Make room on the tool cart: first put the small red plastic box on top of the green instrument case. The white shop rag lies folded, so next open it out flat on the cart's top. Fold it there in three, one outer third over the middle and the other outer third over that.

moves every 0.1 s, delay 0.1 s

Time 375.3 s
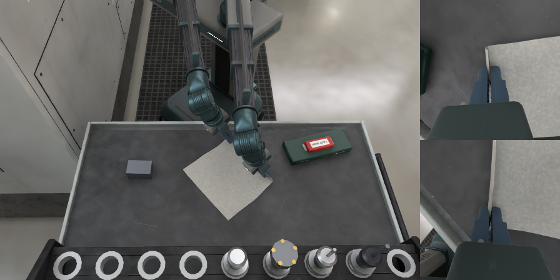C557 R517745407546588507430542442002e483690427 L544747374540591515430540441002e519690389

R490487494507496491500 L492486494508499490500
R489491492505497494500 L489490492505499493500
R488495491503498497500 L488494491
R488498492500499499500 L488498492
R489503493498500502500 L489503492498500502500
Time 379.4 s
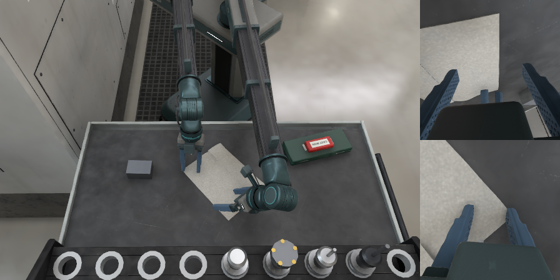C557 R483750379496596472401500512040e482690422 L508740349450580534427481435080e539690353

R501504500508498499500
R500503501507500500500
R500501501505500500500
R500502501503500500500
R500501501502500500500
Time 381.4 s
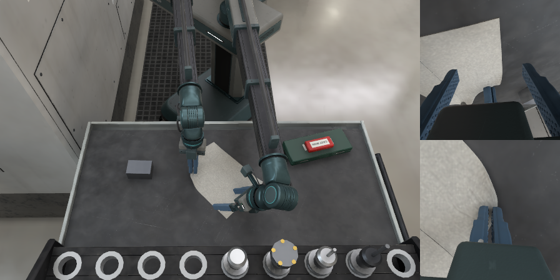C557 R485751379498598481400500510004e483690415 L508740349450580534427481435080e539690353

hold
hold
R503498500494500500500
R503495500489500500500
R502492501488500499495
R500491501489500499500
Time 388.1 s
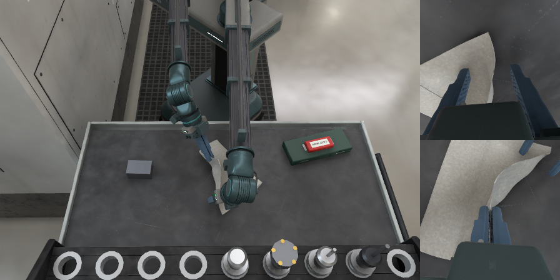C557 R500741385538580454436487424002e474690439 L504749353483594530403489478040e516690360

L501499501500500500460
L501499501
hold
hold
hold
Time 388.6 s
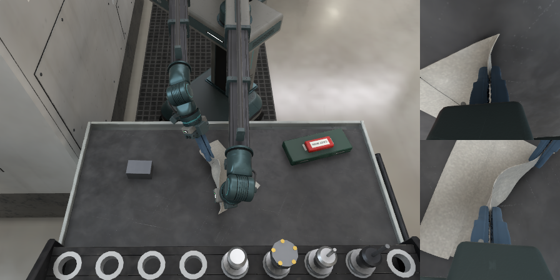C557 R499741385538580454436487424002e474690439 L504749353483594530403489479002e517690360

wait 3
R495501498505513496500 L500499502497496503500
R490502494509527493500 L501499502493491507500
R486504493509535494500 L502499501491487508500
R483506495508539496500 L500499501491485506500
R481507497508540498500 L500499500491485504500
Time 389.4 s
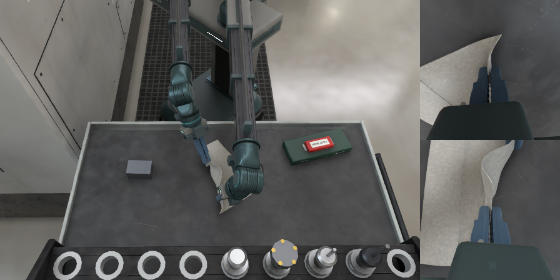C557 R495742382525583451410501456002e477690439 L505749354471594518408478467002e524690370

R481507498508538499500 L500498501491487503500
R486507499507529501500 L500498501492488502500
R490506500506520503500 L500499500493489500500
R497508501508511503500 L501500500494491499500
R503510501511504502500 L500499501495493499500
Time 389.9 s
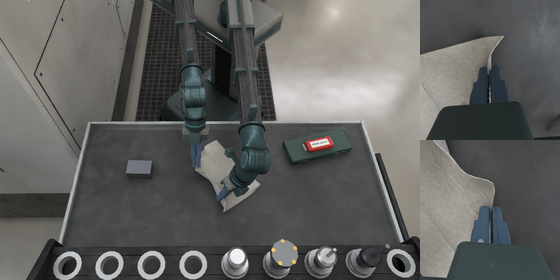C557 R487746381498590456400502509002e485690433 L505749353466594496419469450002e526690382

R506511500513501500500 L500499501497496500500
R506510500513500499500
R504507501511500499500
R502504501508500499500
R502501501
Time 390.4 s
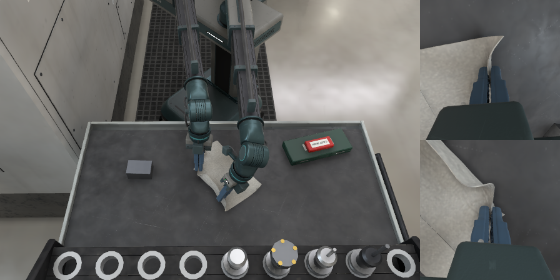C557 R489751381497597477401500511002e487690419 L505749353467594491422467447002e526690384

hold
R501500501
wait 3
L499500501
hold
hold
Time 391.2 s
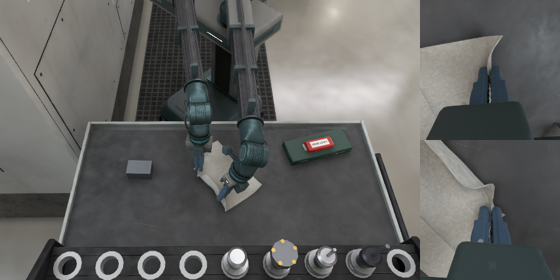C557 R489751381497598479401500511002e487690419 L505749353467594491421467448002e526690384

hold
R499500501500500500510
R498500501500500500518
R495500501
R492500502500500500526
R493500502
R493500501499500500511
R490500501499500500500
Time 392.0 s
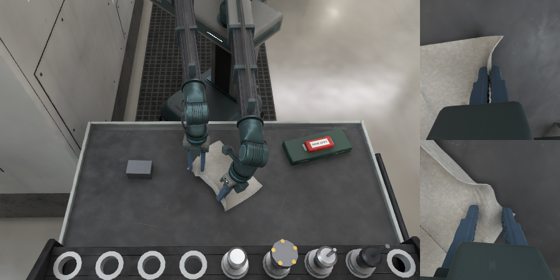C557 R487751381498598479401500511035e484690419 L505749353467594491421467448002e526690384

R491500502500500500506
R490500502
R490500501
R492500501
R495500501499500500500
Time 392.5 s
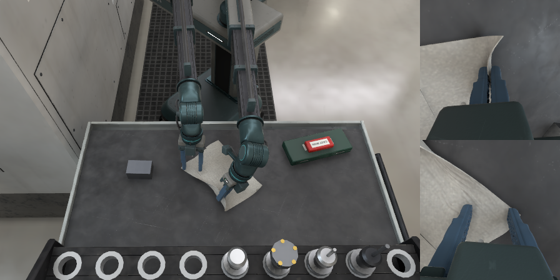C557 R483751381498598479401500511044e481690420 L505749353467594491421467447002e526690384

R496498501495500501500
R497495501491500501500
R499492502488500501500
R501490502488500501500
R501493501492500501500
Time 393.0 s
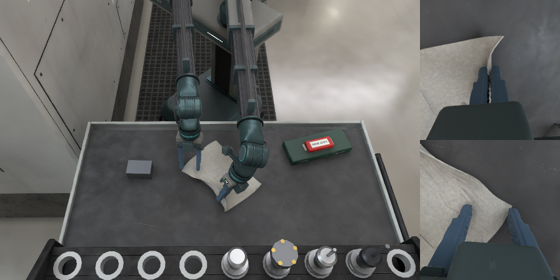C557 R482749381497594466401500511044e481690429 L505749353467594491421467448002e526690384

hold
hold
hold
R504498495498486501500
R507497488497472502500
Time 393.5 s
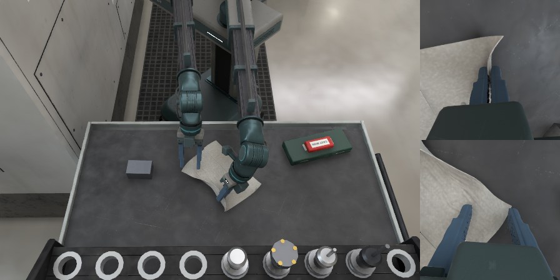C557 R482748381497592462400500508044e480690430 L505749353467594491421467447002e526690384

R509498483498465503500
R511500481500461503500
R512502484502464503500
R511504488504471504495
R509504493505482504500
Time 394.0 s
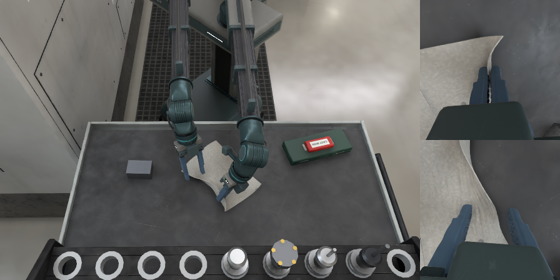C557 R488748372517593466416495446044e475690417 L505749353467594491421467447002e526690384

R505504497505492503477
R504502502503497502500 L500499501
R504500504501499502465
R503499506499501502500
R502499506499503501500
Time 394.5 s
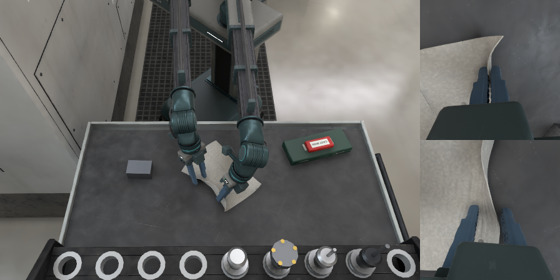C557 R491750371516595474424495435013e479690413 L505749353467594491421467448002e526690384

R500499506499503501500
R498499505499503502500
R496499506499502504500
R495499508498501505500
R493499510498501506500
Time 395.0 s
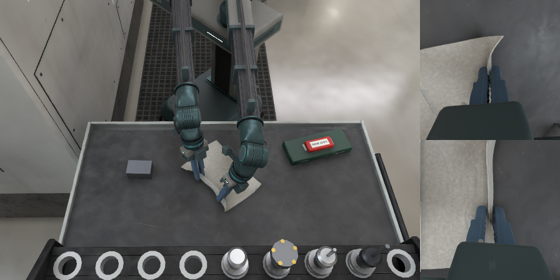C557 R490750374510595471421490439009e481690418 L505749353467594491421467447002e526690384

R492499511499501506500
R492499511499501507500
R491499511499501507500
R492499510500501506500
R492500509501501506500
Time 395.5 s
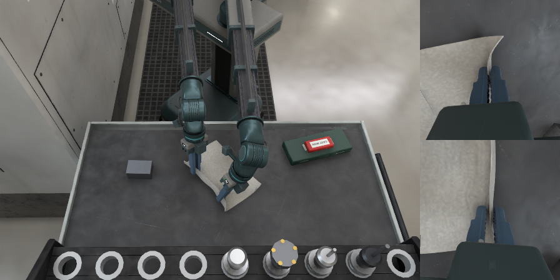C557 R486750379498595469422479441009e484690424 L505749353467594491421467447002e526690384

R493500508501501505500
R495499507
R497499504500500501500
hold
hold
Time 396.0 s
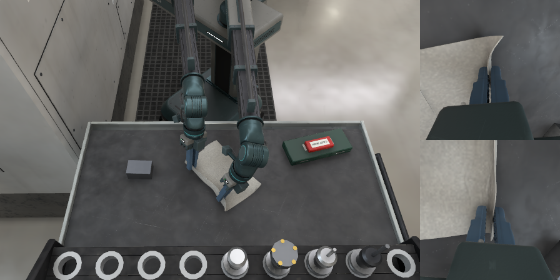C557 R483750382492595470423475441009e484690426 L505749353467594491421467447002e526690384

hold
R500500501500500500491
hold
hold
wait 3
R501496502496501505500 L501496502496498503500
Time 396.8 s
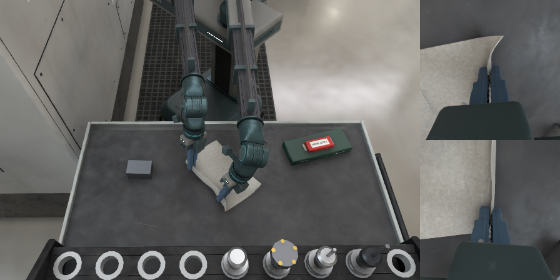C557 R483750382492595471423475441002e484690426 L505749353467594491421467448002e526690384

R502487504489502513500 L504488504489495510500
R506480508485502517500 L508481508485494513500
R509478511486501516500 L512479511484493512500
R512481512489501513500 L514481512486493509500
R515484514492501510500 L516483515488494507500
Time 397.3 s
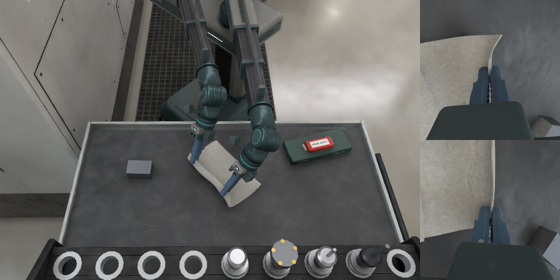C557 R486742385469583453431447451002e501690440 L509742356453582468435443450002e538690404

R516488516494501507500 L518487516491495504500
R517492517496501504500 L519492516494497502500
R517497517 L519497516498499500500
R517502517501500499500 L519502516501500498500
R517507517504500496500 L517507516503500496500
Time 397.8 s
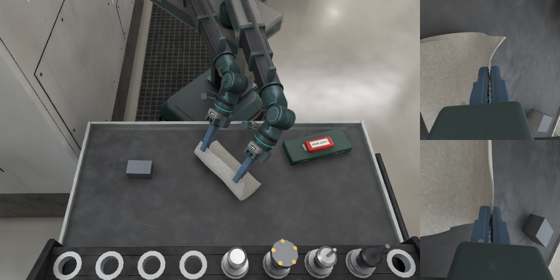C557 R496738393461576448436437456002e512690451 L519737364451575456441434453002e547690417

R517511516506499494500 L516510515505500494500
R514513513507499492500 L515513513506500492500
R510515510508499490500 L511515510507499490500
R506516507510499489500 L506515507508499488500
R503515504510498488500 L503514504508500488500
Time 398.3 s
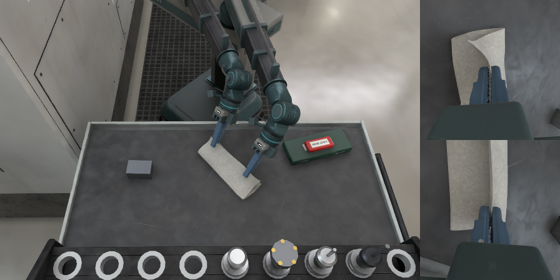C557 R503744400474587457429453448002e511690450 L527744371463586464433449447002e546690418

R502511502508499491500 L501510502507500492500
L500505501
R500501501501500499500 L501501501501500499500
hold
hold
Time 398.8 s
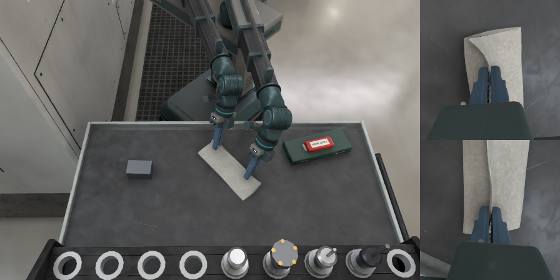C557 R504748400484592466425466444002e507690447 L528747371472592471428460443002e543690415

hold
hold
R499500501
hold
R499500501
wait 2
R500500501499500499514 L500500501501500500514
R502500503498499495500 L502500503506501504500
